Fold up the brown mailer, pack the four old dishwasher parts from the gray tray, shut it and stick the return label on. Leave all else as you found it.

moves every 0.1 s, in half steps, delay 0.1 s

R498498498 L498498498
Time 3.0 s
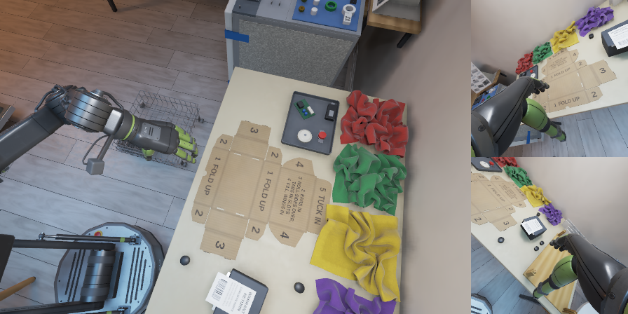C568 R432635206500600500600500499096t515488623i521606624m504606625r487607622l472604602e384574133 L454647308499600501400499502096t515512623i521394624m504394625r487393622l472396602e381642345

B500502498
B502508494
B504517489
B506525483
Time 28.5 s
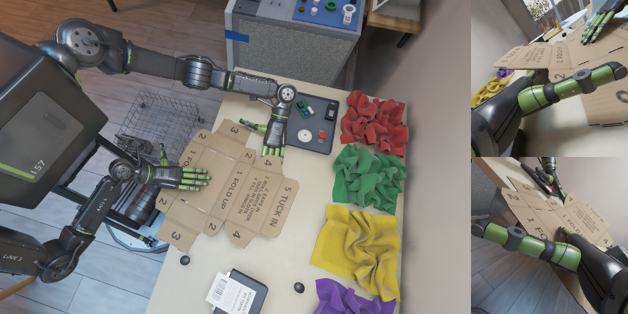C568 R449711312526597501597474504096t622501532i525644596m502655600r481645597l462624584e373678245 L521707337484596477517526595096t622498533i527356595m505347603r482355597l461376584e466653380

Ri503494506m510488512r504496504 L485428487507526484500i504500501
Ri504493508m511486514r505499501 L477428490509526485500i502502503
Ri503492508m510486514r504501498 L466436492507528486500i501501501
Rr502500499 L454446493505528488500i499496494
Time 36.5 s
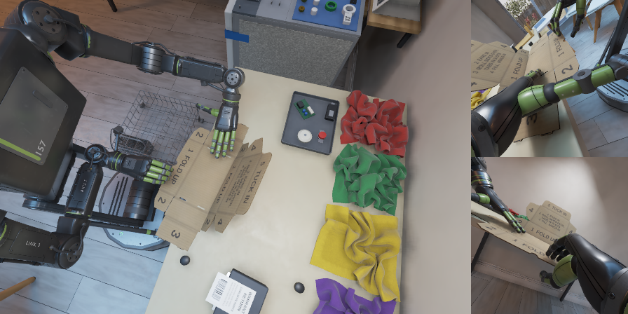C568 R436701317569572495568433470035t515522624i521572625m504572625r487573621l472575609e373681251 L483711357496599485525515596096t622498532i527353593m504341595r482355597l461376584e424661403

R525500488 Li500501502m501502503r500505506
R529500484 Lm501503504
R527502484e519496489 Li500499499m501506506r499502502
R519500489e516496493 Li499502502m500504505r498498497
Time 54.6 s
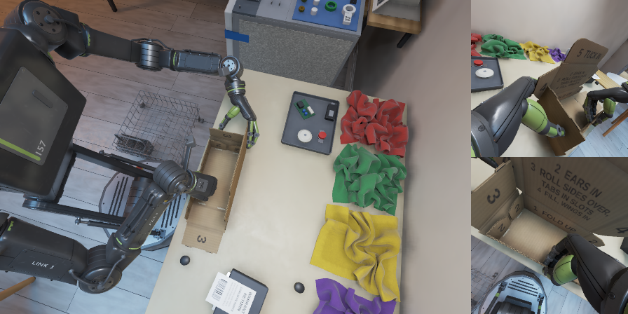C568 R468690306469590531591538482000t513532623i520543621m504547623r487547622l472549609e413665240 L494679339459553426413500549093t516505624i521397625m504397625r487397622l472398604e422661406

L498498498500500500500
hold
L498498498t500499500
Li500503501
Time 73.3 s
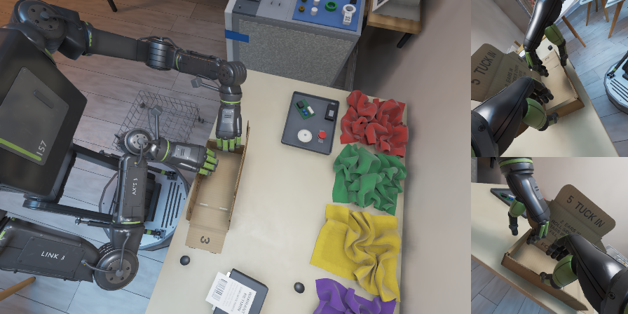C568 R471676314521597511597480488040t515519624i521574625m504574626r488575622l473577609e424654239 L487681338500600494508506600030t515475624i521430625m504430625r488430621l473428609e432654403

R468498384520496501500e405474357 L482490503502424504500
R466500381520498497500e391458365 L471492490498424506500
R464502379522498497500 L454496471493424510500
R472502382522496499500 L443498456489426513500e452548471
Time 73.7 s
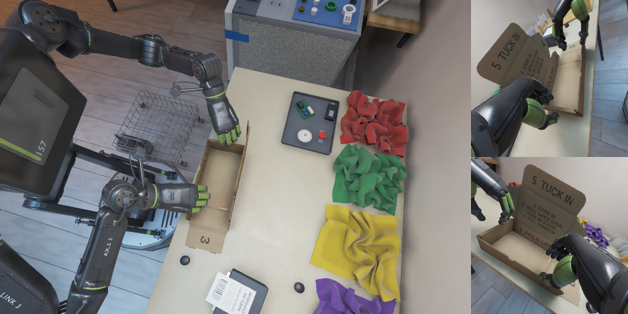C568 R465675290518595527598484490040t515519624i521574625m504575626r488575622l473577609e404648208 L484678339500600495455505589030t515476625i521430625m504430625r488430621l473428609e422659409

R494504385520498497500 L439500450487426513500e453556451
R519504401518498497500 L445504454487432511500e456552443
R541504433514498497500 L460514467491448509500e459540453
R548500465510500497500 L477522482496468506500
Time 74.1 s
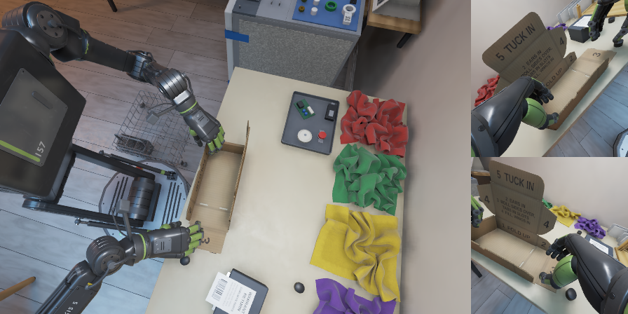C568 R463676267518589541598485491040t515519624i521574625m504575626r488575622l473577609e382631190 L471679329497599486415505553030t515475625i521430625m504430625r488430621l473428609e412670400

R531500488 L490516495498486504500
hold
hold
hold
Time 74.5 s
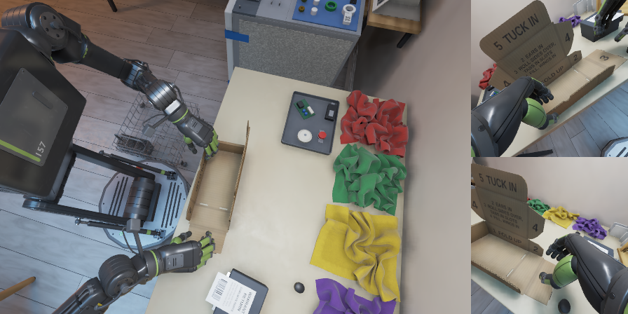C568 R470676262519587546598484490040t515519624i521574625m504575626r488575622l473577609e383629189 L468682326496598483408503539030t515475625i521430625m504430625r488430621l473428609e408673396

hold
hold
R498500504 L500500504
L500500504
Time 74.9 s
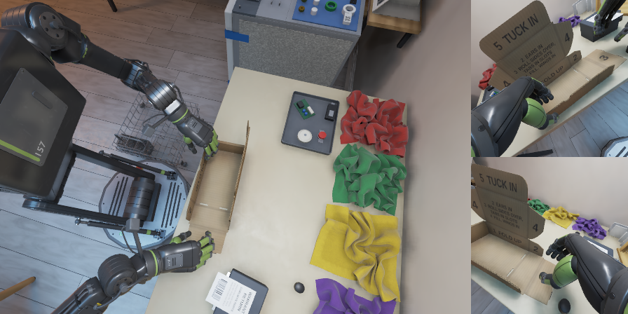C568 R470676262519587545598484490040t515519624i521574625m504575626r488575622l473577609e382630189 L468682326496598483408503540030t515475625i521430625m504430625r488430621l473428609e408673396

hold
hold
L500512502t500496500i500502500m500503500r500502500l500502500
R498498502 L502526502t500494500i500505500m500505500r500505500l500505500
L502538502t500494500i500505500m500505500
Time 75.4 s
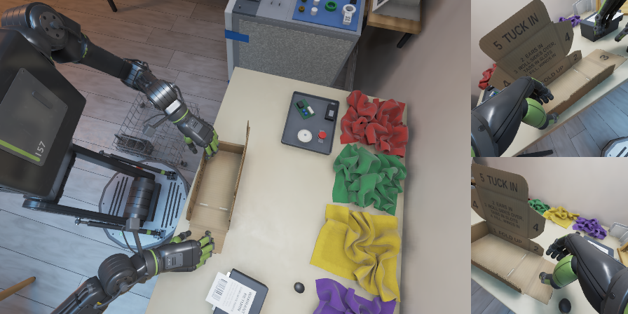C568 R470676262519587546598484490040t515519624i521574625m504575626r488575622l473577609e382630189 L468683326496599483408503540028t515474625i521431625m504431625r488431621l473429609e407673396

L500548502t500495500i500505500m500505500r500505500l500505500
L502552502t500495500i500505500m500505500r500505500l500504500
L502550502t500495500i500505500m500505500r500505500l500504500
L502534502t500495500i500505500m500505500r500505500l500504500
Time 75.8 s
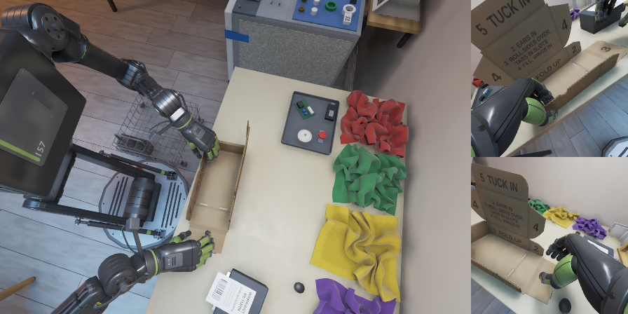C568 R470676262519587545598484490040t515519624i521574625m504575626r488575622l473577609e382630189 L469693326496599483408503540015t515467625i521438625m504438625r488437622l473435609e402674398

L500520502t500494500i500505500m500505500r500505500l500504500
L498512502t500494500i500506500m500505500r500505500l500504500
L498512502t500494500i500506500m500506500r500505500l500504500
Lt500497499i500502499m500503499r500506500l500505500
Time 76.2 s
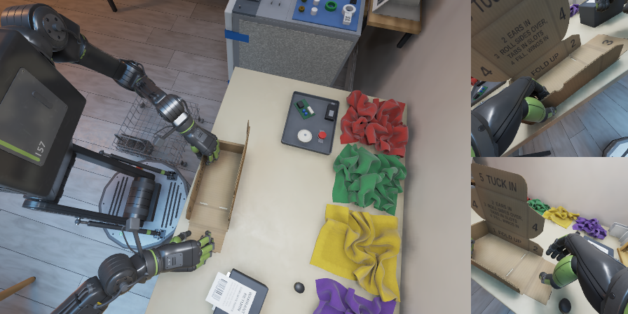C568 R470676262519587545598484490040t515519624i521574625m504575626r488575622l473577609e383630189 L469699326496599483408503540002t515461625i521443626m504444626r488444622l473440609e400675398

L498504502500498500500t502483493i500509496m500503498r500505500l499507500
Lt504468483i499516492m500506496l499505500
Lt506459475i498522489m500509495
Lt505461476i498523488
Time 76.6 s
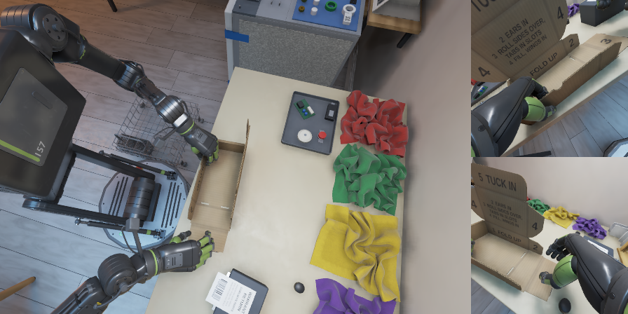C568 R470676262519587545598484490040t515519624i521574625m504575626r488575622l473577609e383630189 L470700326497599484408504539000t516458624i521444626m504447625r488450622l472447609e400675398

Lt505462477i498524488m501509495r500501500
R502498504 L498502504
R516506505 L503502508r501506497l500500501
R532516504502500500500 L513502515
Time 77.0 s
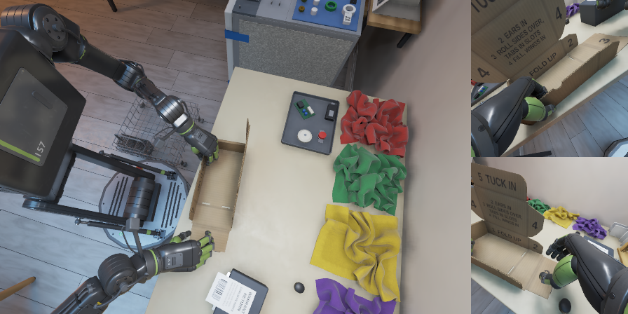C568 R470676262519587546598484490040t515519624i521574625m504575626r488575622l473577609e383630189 L470700326497599484408504539000t516457624i521444625m504447624r488450622l472448609e400675398

R552526505502498498500 L519500519
R566534506504498498500 L519502517
R570536507504498498500 L511506511
R568536504504498496500 L504510506t504462477m501508496r500503498l501500499
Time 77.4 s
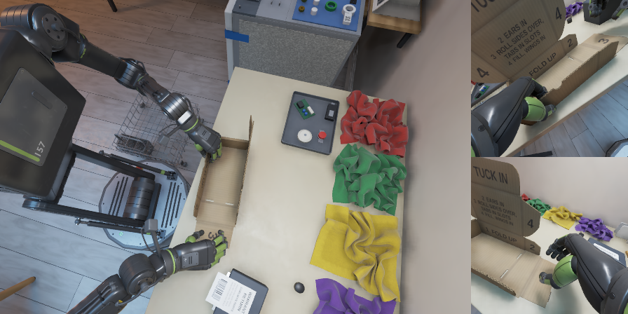C568 R480682263519586548598484491040t515519624i521574625m504575626r488575622l473577609e390635193 L473700329497599483408504539000t516457624i521444625m504448624r488451621l473448610e401674399

R558528504
R542522505502500498500
R524510504
hold
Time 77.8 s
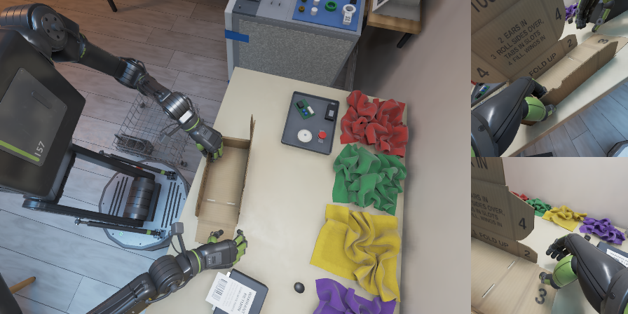C568 R493688264520584550598482491040t515519624i521574625m504575626r488575622l473577609e398640199 L473700329497598483408504539000t516457624i521444625m505448624r487451620l474448609e401674399

hold
hold
Lt503462477m500507497r501503499l498500500
Re496510504
Re487526511
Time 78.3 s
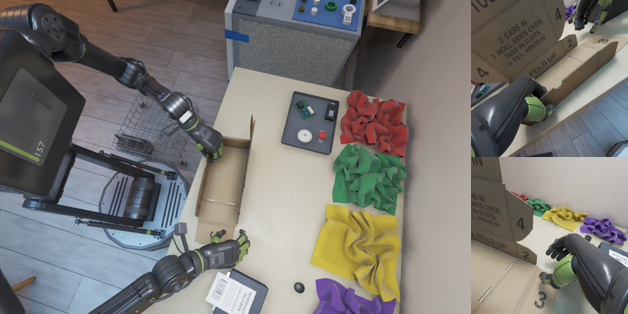C568 R494689264520584550598482491040t515519624i521574625m504575626r488575622l473577609e399640199 L473700329497598483408504539000t516457624i521444625m505448624r488451621l474448609e401674399

R498500504e483538517
Re481544521
Re480546525 L500510504500500502500t503462477l500501500
Re482546531
